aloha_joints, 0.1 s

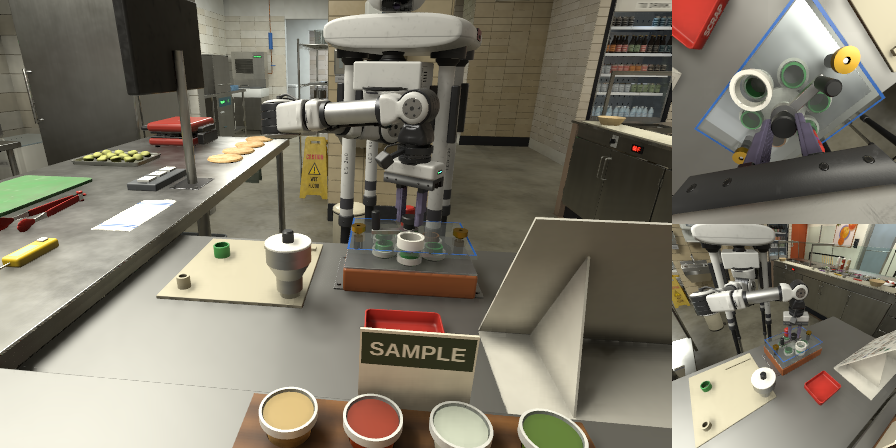R joints 33 95 -80 114 -81 97 -81, 644 180 127, 0 0 -100, -29 -96 0, 31. Torso joints 639. Base. Camera 1449 338 418, -87 -35 -36, -38 93 1
[0.581, 1.661, -1.393, 1.988, -1.414, 1.697, -1.420, 0.28, 0.639, 0.000, 0.000, 0.000]

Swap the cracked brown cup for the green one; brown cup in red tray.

[0.580, 1.643, -1.381, 1.993, -1.426, 1.715, -1.946, 0.20, 0.638, 0.000, 0.000, 0.000]
